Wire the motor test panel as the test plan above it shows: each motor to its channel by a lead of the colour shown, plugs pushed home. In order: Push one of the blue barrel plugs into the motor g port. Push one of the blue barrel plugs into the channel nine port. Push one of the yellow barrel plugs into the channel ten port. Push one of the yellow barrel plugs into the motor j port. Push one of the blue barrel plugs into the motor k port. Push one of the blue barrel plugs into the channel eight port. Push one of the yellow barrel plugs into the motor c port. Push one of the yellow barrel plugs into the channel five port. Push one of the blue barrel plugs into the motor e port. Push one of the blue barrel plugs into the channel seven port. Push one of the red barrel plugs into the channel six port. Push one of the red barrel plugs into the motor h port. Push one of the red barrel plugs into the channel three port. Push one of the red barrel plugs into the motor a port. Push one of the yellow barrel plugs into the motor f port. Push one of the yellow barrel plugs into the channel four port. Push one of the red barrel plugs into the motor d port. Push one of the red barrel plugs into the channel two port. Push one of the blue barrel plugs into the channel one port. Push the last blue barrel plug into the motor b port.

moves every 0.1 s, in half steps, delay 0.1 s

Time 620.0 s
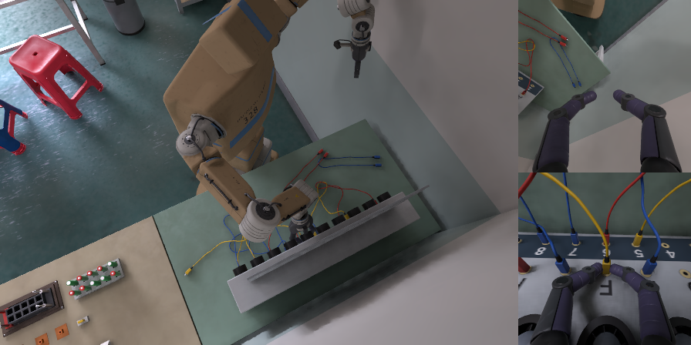C570 R546805294518591463590500543009t500490645i500515644e502707293 L594742443521598496518500598024t500521646i500480646e565664497

hold
Rt500496500
Rt500494500i500500501
Ri500501502
Rt500496501i500502502
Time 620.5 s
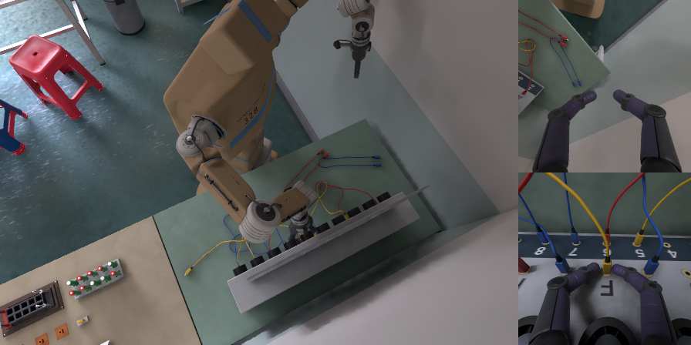C570 R546805293518591463590500543018t500483645i500518644e502707293 L594742443521598496518500598024t500521646i500480646e565664497

R494490508
R487474518502500501500
R476460534509500504500e494468500
R470454554519500509500
R465458560527504513500
